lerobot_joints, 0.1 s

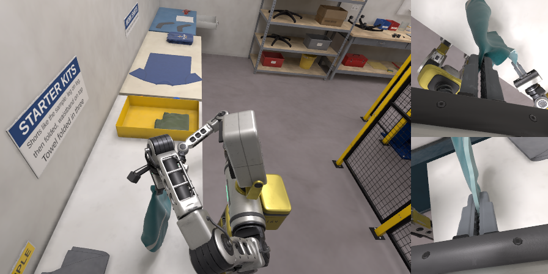R joints 14 83 -40 123 143 -35 -86, 345 -172 1022, 22 89 -40, 97 -24 0, 3. L joints 145 20 -103 82 137 -102 87, 369 67 1350, 6 0 -100, 42 -91 3, 6. Torso joints 487. Base. Camera 295 496 2010, -9 -72 -68, -99 3 11
{"right_j1.pos": 14.3, "right_j2.pos": 83.2, "right_j3.pos": -40.0, "right_j4.pos": 123.2, "right_j5.pos": 142.6, "right_j6.pos": -34.8, "right_j7.pos": -86.1, "right_grip.pos": 3, "left_j1.pos": 145.0, "left_j2.pos": 20.1, "left_j3.pos": -103.3, "left_j4.pos": 82.4, "left_j5.pos": 137.0, "left_j6.pos": -102.3, "left_j7.pos": 86.8, "left_grip.pos": 5, "t1.pos": 487.5, "forward.pos": 0.0, "left.pos": 0.0, "turn_left.pos": 0.0}

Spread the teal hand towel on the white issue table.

{"right_j1.pos": 15.0, "right_j2.pos": 90.5, "right_j3.pos": -38.5, "right_j4.pos": 124.1, "right_j5.pos": 144.9, "right_j6.pos": -39.2, "right_j7.pos": -85.9, "right_grip.pos": 0, "left_j1.pos": 146.0, "left_j2.pos": 21.6, "left_j3.pos": -104.9, "left_j4.pos": 86.1, "left_j5.pos": 138.6, "left_j6.pos": -100.6, "left_j7.pos": 93.9, "left_grip.pos": 7, "t1.pos": 487.5, "forward.pos": -0.2, "left.pos": 0.0, "turn_left.pos": 0.0}
